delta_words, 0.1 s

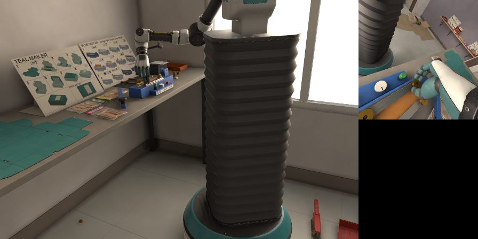R -196 413 1572, 0 100 0, 7 0 -100, 22, tips 15 29 124, 24 66 125, 6 65 125, -10 41 66, -21 39 60. Base. Camera 1277, -2 38 92, 100 5 0

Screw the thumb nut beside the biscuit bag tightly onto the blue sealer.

R right 1 cw 22 close 5t500502500i500499500m500497500r500500500l500500500
